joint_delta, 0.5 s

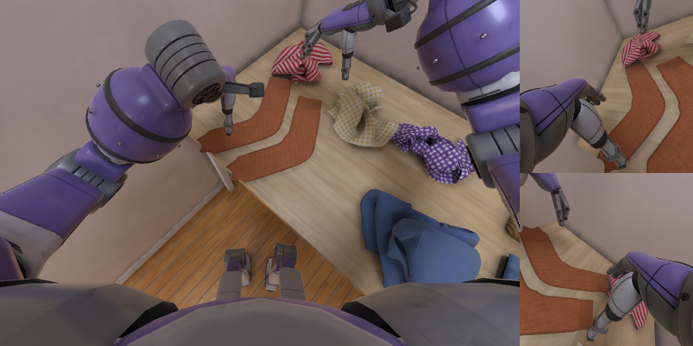R joints 73 40 -35 97 69 -80 -15, 552 -159 972, 0 0 -100, 63 78 0, 96, tips 15 -12 123, 21 106 124, 4 106 125, -13 107 122. L joints 61 26 -46 131 18 -110 56, 440 70 943, 0 0 -100, -100 0 0, 96, tips 15 12 123, 21 -106 124, 4 -106 125, -13 -107 122. Torso joints 440. Base. Head 0 69. Camera 139 0 1297, 36 0 -93, 0 -100 0

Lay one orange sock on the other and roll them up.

R459479483439495557410470t500519501i500481501m500480500r500480500 L428475406534373481572470t500481501i500519501m500520500r500520500 B500500500 E500500
